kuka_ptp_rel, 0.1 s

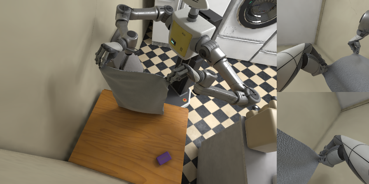R joints 101 31 -81 87 5 -59 97, 784 142 1361, 82 25 -51, 48 18 86, 0, tips 18 45 134, 26 57 137, 5 45 132, -11 51 132. L joints -5 78 19 131 -23 -22 88, 540 383 1361, 98 -8 -18, -15 28 -95, 0, tips 17 -42 135, 22 -55 136, 7 -50 135, -11 -52 132. Torso joints 724. Camera 846 659 1889, -24 -46 -86, -87 49 -2

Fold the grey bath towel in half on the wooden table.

R: PTP_REL {A1 -0.23, A2 -2.54, A3 -0.35, A4 -4.80, A5 -0.91, A6 2.70, A7 0.59}
R: GRIP(0.3)
L: PTP_REL {A1 1.04, A2 1.56, A3 -2.31, A4 -0.84, A5 1.23, A6 -3.60, A7 0.04}
SET_torso({t1 -2.6})
